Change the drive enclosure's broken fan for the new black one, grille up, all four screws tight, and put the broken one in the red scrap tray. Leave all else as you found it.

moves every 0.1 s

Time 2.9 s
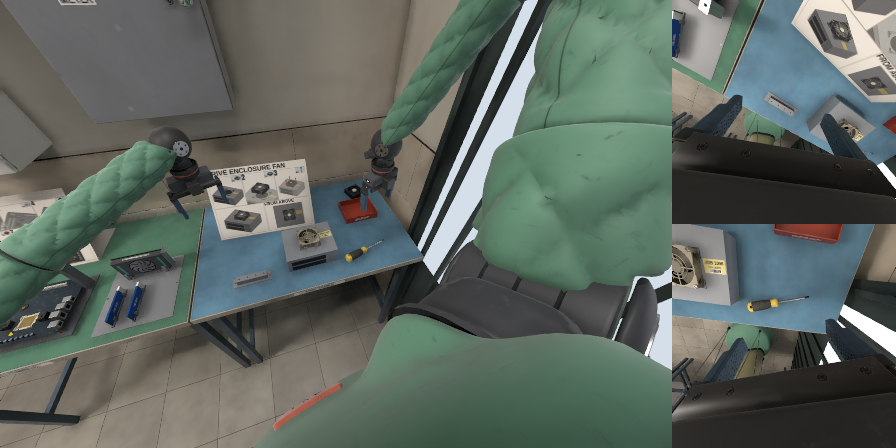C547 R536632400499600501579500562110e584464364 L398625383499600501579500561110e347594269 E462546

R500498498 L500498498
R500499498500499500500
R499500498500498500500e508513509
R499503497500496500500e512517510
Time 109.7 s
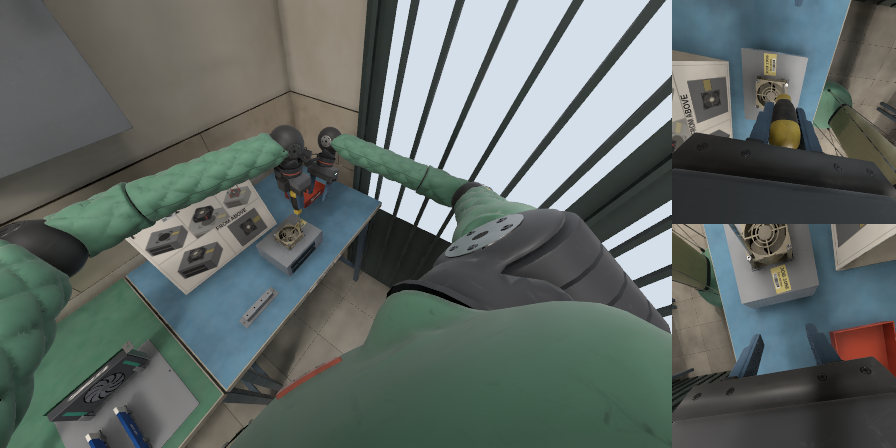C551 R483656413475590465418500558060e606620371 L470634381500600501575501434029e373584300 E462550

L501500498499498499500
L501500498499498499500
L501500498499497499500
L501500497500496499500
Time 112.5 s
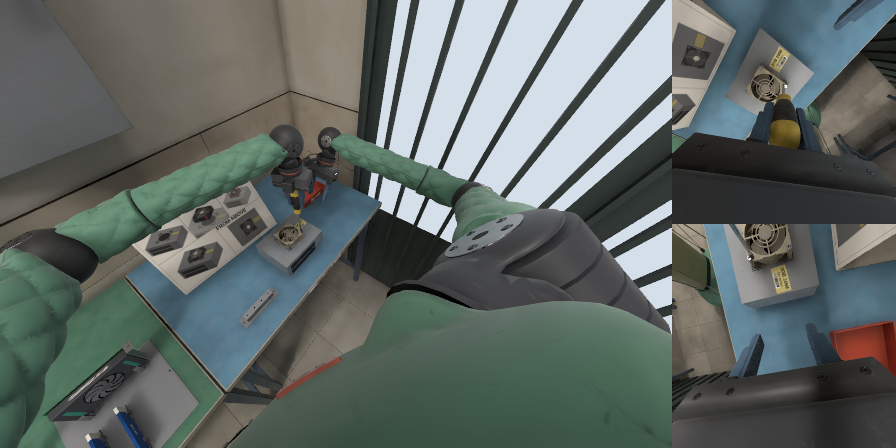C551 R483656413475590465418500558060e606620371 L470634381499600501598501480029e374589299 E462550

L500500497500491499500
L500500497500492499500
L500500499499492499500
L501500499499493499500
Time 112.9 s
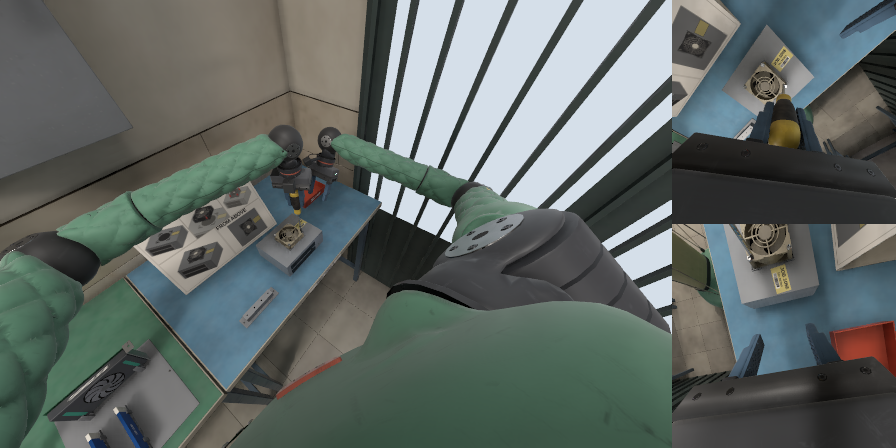C551 R483656413475590465418500558060e606620371 L469634381500600501600500492029e374590298 E462550

L501500499499495499500
L501500498500496499500
L501500498500497499500
L501500498500497499500
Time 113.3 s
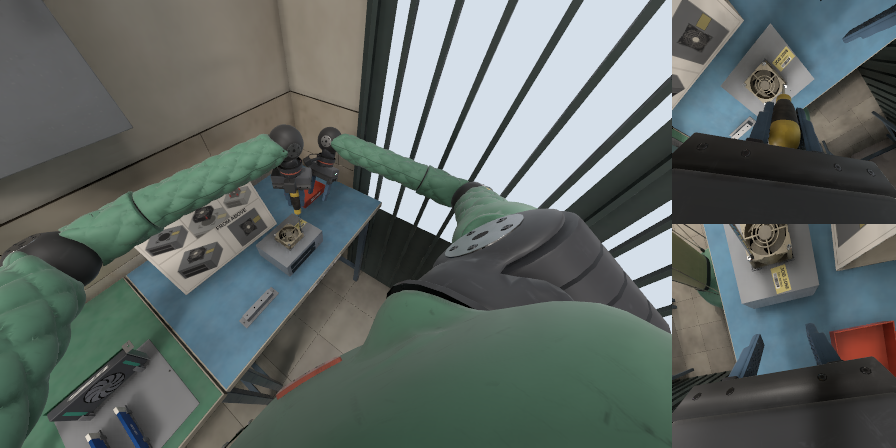C551 R483656413475590465418500558060e606620371 L469634381499600501600501497029e375591299 E462550

L501500498500497499500
L501500498500497499500
L499500498500497498500
L499500498500497498500
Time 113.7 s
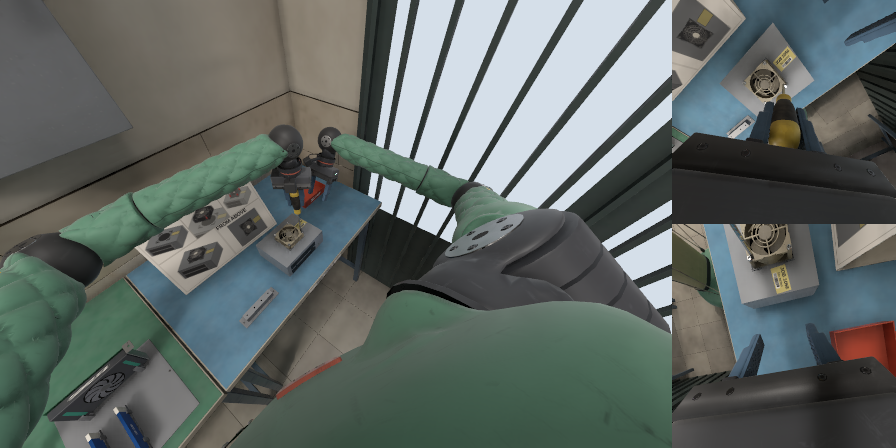C551 R483656413475590465418500558060e606620371 L469634381500600501600500501029e374591298 E462550

L501500498500497499500
L502500498500498500500
L501500498500498499500
L501500498500496499500
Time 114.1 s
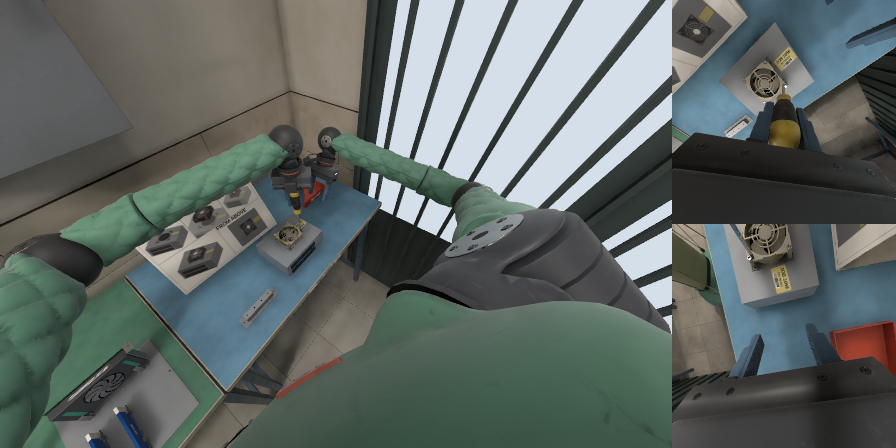C551 R483656413475590465418500558060e606620371 L469634381499600501600501505029e375591298 E462550

L501500498500493499500
L501500498500492499500
L500500498500492498500
L500500498500492498500
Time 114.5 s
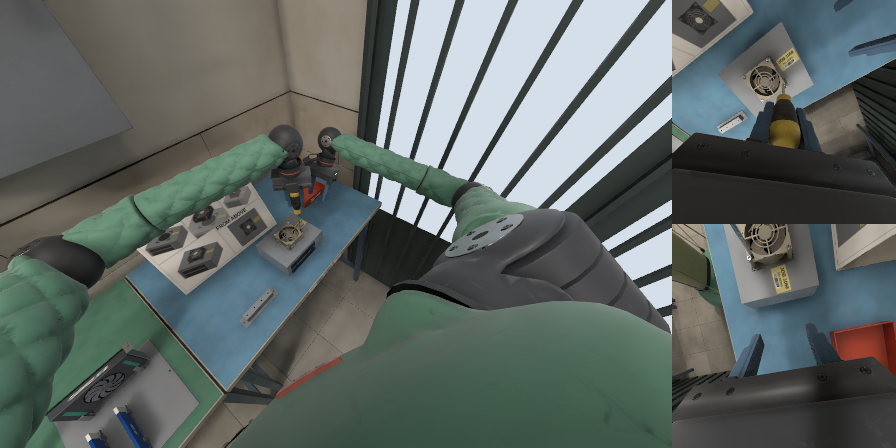C551 R483656413475590465418500558060e606620371 L469634381499600501599500516029e375593298 E462550

L502500498500492499500
L501500498500491499500
L500500498500491498500
L500500498500493498500
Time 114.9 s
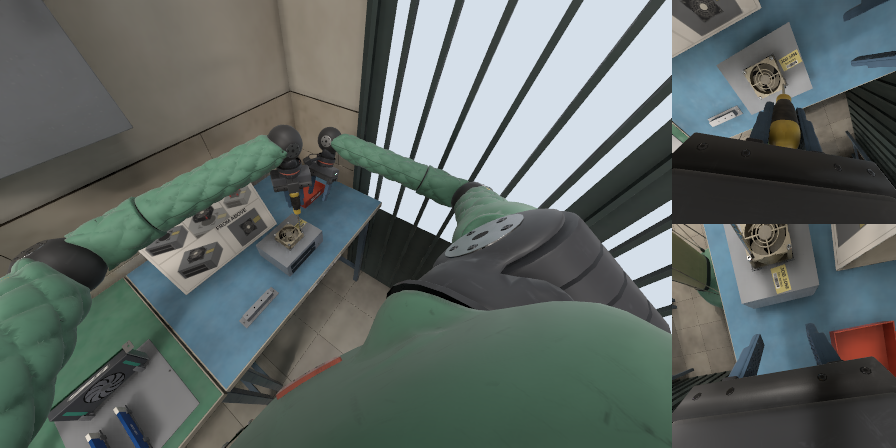C551 R483656413475590465418500558060e606620371 L469634381499600502596500528029e375594298 E462550

L502500498500495499500
L502500499500497499500
L500500499500497498500
L500500499500497498500
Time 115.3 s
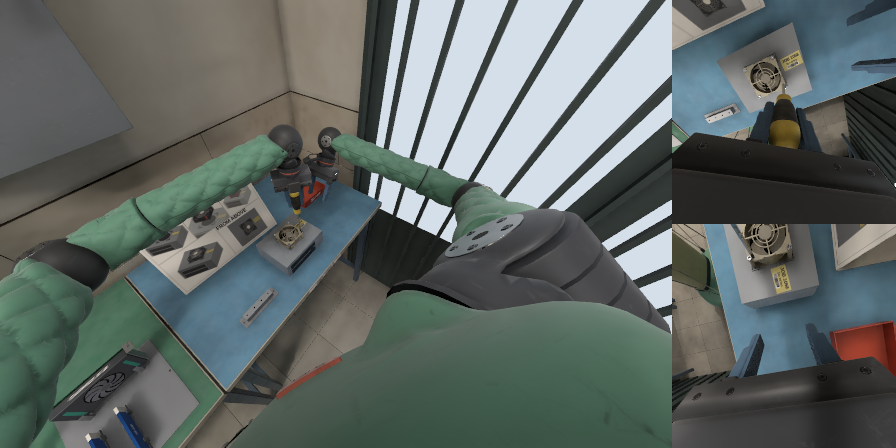C551 R483656413475590465418500558060e606620371 L469634382499600501594500533029e375595298 E462550

L500500499500497498500
L501500499500497499500
L501500497501497499500
L501500497501497499500
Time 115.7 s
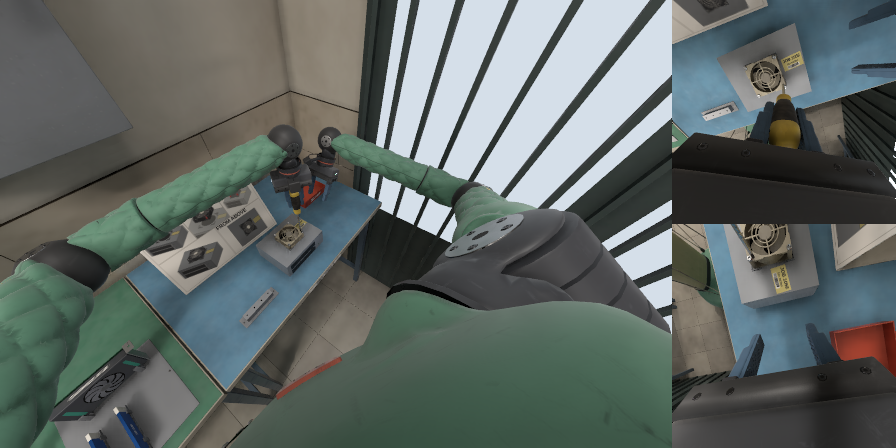C551 R483656413475590465418500558060e606620371 L469634381499600502593500537029e376595298 E462550

hold
L501500499500497499500
L501500499500497499500
L501500499500496499500
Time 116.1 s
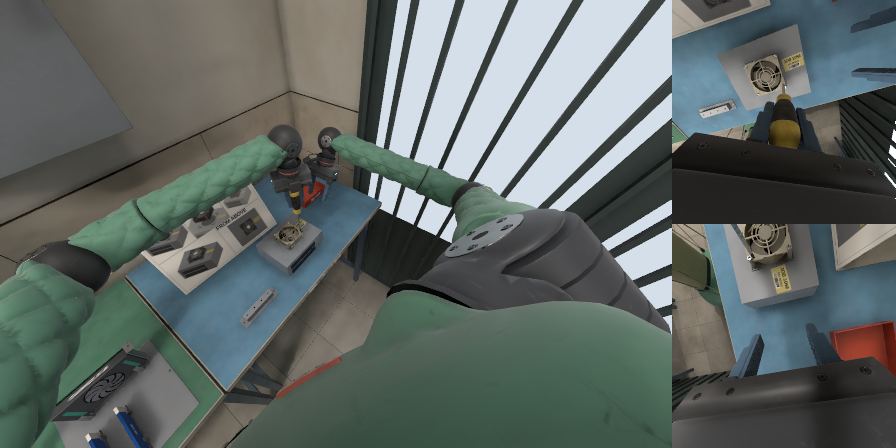C551 R483656413475590465418500558060e606620371 L468634382499600501591501541029e376596298 E462550

L501500499500494499500
L501501499500492499500
L500500497501492498500
L500500497501493498500
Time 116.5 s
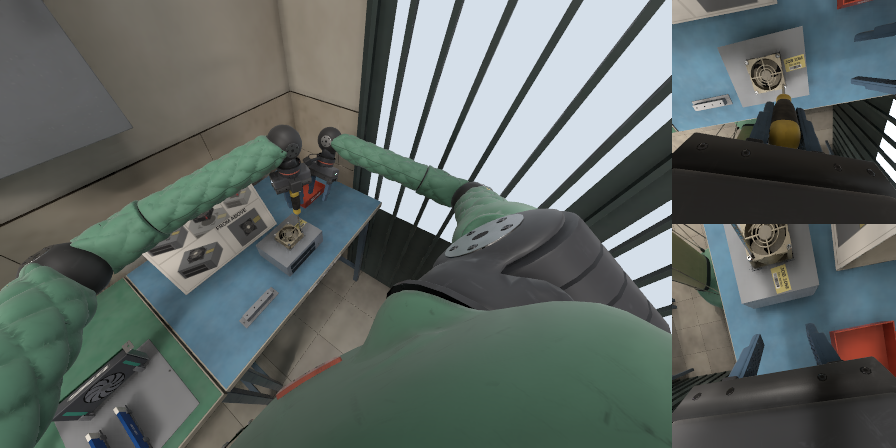C551 R483656413475590465418500558060e606620371 L468634381499600502586500550029e376597297 E462550

L501500499500495499500
L501500500499497499500
L501500499500497499500
L501500497501497499500
